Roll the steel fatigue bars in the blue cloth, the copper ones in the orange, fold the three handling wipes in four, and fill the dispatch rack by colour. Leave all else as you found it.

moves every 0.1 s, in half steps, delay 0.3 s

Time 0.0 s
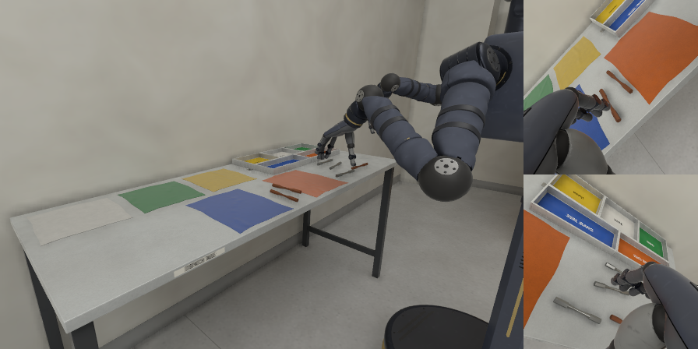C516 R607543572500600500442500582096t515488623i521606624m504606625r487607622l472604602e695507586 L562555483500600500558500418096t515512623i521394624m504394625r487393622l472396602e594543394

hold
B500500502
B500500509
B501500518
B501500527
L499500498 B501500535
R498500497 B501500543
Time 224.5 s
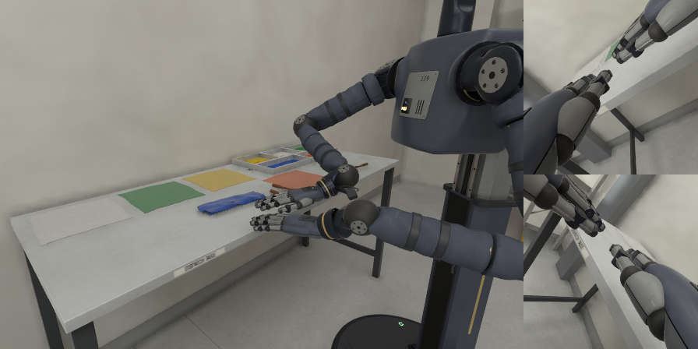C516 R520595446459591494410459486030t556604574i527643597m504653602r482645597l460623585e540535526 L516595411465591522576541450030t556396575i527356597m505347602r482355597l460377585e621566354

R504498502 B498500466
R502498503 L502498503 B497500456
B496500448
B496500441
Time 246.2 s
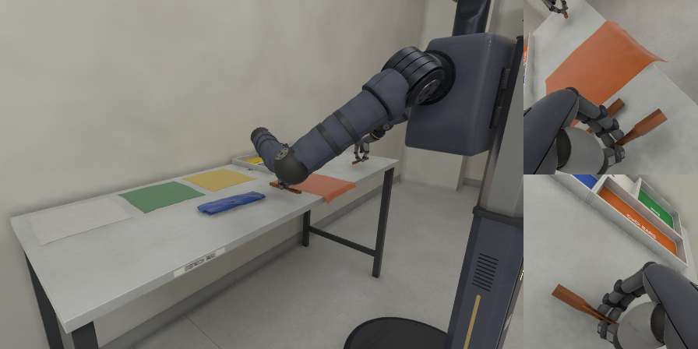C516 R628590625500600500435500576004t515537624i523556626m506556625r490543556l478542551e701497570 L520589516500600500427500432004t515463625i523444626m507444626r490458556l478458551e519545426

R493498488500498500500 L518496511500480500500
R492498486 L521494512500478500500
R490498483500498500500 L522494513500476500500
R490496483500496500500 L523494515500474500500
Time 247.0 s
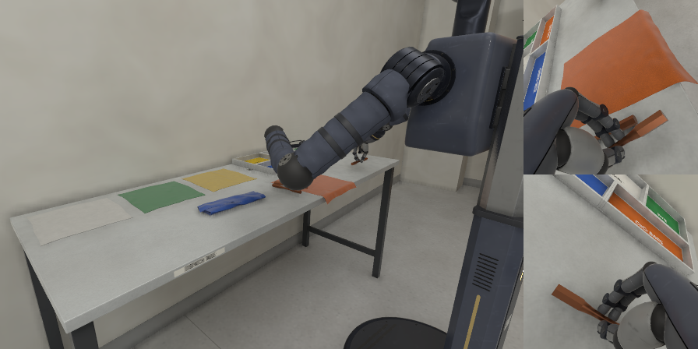C516 R625589619500600500432500574004t515537624i523556626m506556625r490543556l478542551e701498570 L528587521500600499450500413003t515463625i524445625m507444626r490457556l478458551e521548424

R487498480500496500500t502515495i499491496 L529494516500472500500
R487498480 L529496516500472500500
R487496480500496500500 L529496516500472500500i499504498
R487496480 L529498516500472500500i499504499
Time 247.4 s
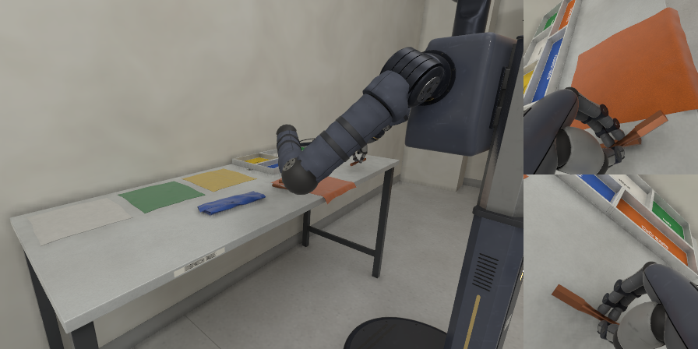C516 R622589615500600500431500572004t515537624i523556626m506556625r490543556l478542551e702498570 L534586525500600500469500405002t515462624i524445625m507445626r490457556l478458551e524551424

R486498481500496500500 L529500516500472500500t500502502i500500502m500501501r500503510l501503508
R486500481 L532502516498472501500
R486498481500498500500 L532502516498470501500i500501501m500499501
R489498481500496500500 L535502517500468500500t500494498i499503498m500504498
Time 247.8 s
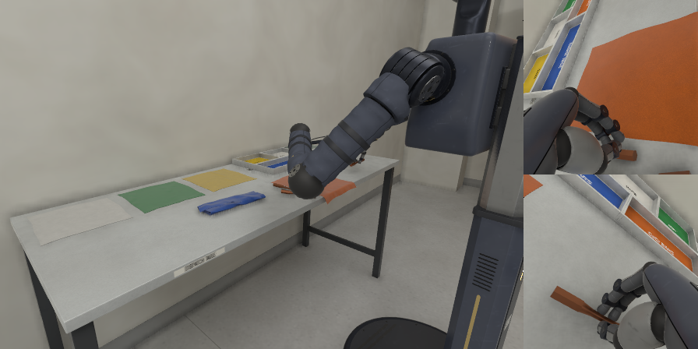C516 R620588611500600500429500570004t514536624i524555625m506556625r490543556l478542551e702498569 L540585528500600500490500400000t515455622i524448624m506449624r490457556l478458551e528555427

R490496483 L539502519500466500500t501487495i498507497m499507497r500499498l500499498
R490496483500498500500 L541504519500464500500t502483493i498508496m499509495r500500497l501500497
R488498484500498500500 L543504521501464502500i498508497m499508496r500500497l501500497
R489500486500496500500e492496503 L544506520500464503500t502485494r500500497l501500498
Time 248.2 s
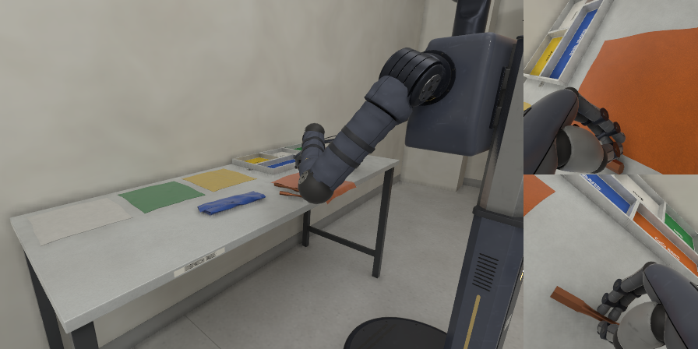C516 R617589607500600500427500569004t514536624i524555625m506556625r490543556l478542551e701499570 L547586532501600500514500401000t515457624i524448625m506449625r490460565l479461559e535561432

R489500486 L543506518498464501500r500500497l500500498
R492498489 L541504519500466500500r500500497l500500498e541508539
R494498489500498500500 L540506517500466500500r500500497l500500498e527498540
L537506517500468500500r500499497l500499498e530500537
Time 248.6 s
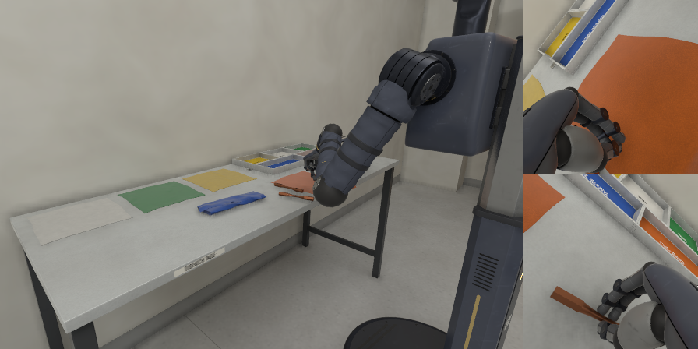C516 R615588604500600500426500567004t514536624i524555625m506556625r490543556l478542551e700499570 L556587537500600500540500408000t515455623i523449625m506451624r490460561l480461556e547566439

L536506515500472500500l500499498e539504533
L534506512500476500500
L527508510498480501500r499499499l500499499
L520510507498484501500l500499499
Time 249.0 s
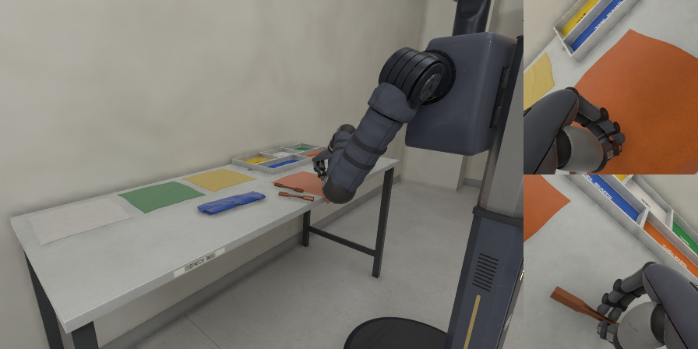C516 R613588602500600500425500566004t514536624i524555625m506556625r490543556l478542551e699499570 L565588540501600500562500421000t515455623i523449625m505451625r491460558l479460553e555567448

L515508507500488500500r499499499l500499499
L511510504r500499499l500499499
L507512502500496500500r500498499
L505514504
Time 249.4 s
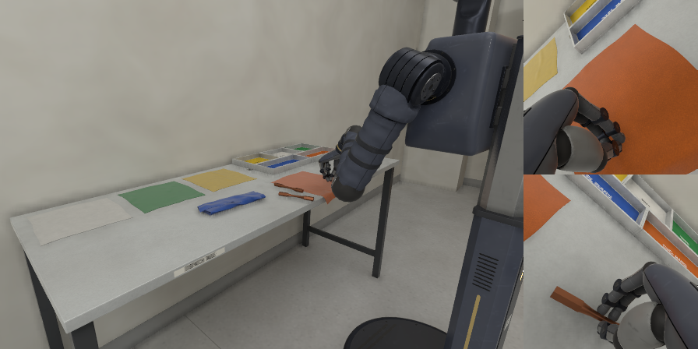C516 R614588602500600500425500566004t514536624i524555625m506556625r490543556l478542551e699499570 L570590543500600499572499431000t515455623i523449625m505451625r490459557l478459552e562568453

L505514504500498500500
L504514502500498500500
L504510502
L503506500
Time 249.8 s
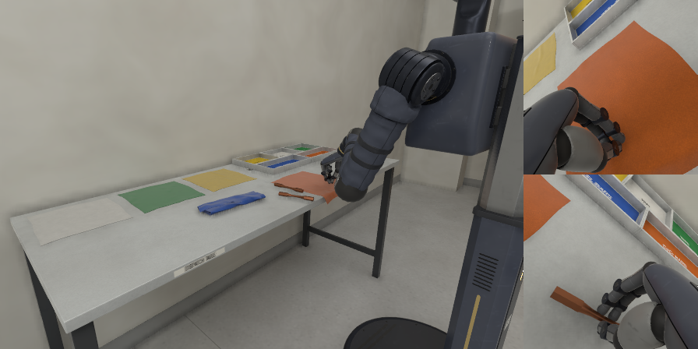C516 R614588602500600500425500566004t514536624i524555625m506556625r490543556l478542551e699499570 L572593544500600499574499433000t515455623i523449625m505451625r490457556l478458551e565568454

hold
hold
hold
hold
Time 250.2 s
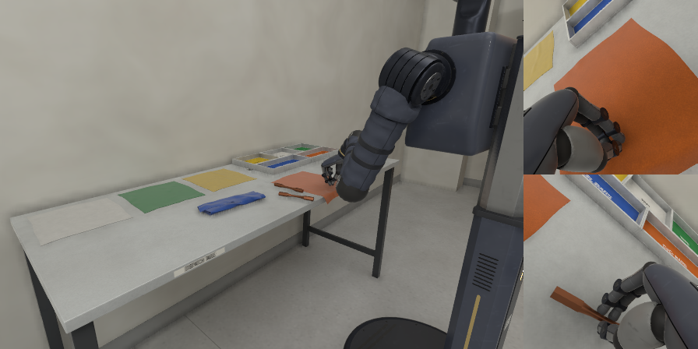C516 R614588602500600500425500566004t514536624i524555625m506556625r490543556l478542551e699499570 L573595544500600499575499434000t515455623i523449625m505451625r490457556l478458551e566568454

hold
R499496498
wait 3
R490500487 L490494493501508502500t501489495i499505497m500505497r500500501l500500501
R480502473 L481488484501518502500t500501499i500497500m501495500r500501502l500500503
R471502461 L476484481500524500500t500514501i502487501m501486501r500501505l501502506
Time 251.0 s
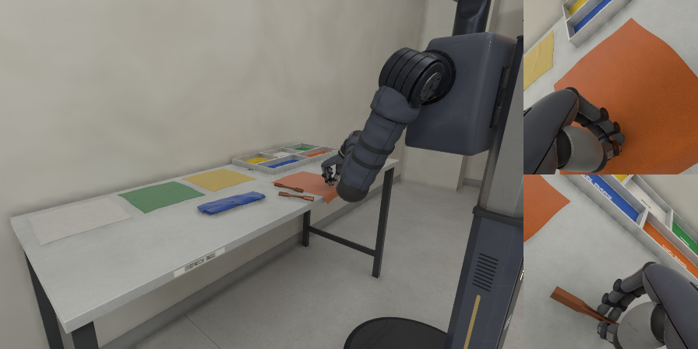C516 R613588602500600500425500566004t514536624i524555625m506556625r490543556l478542551e700499570 L573595544500600499575499434000t515455623i523449625m505451625r490457556l478458551e566568453

R469502458t503516494 L472484479499528498500t500519501i500484501m500486500r500502505l501503507
R465504456 L469484478500530500500m500486500r500501504l500501503
R464506455 L468484477500532500500l500500502
R463504453e470512507 L466484478502532499500m500496501r500500502l500500502
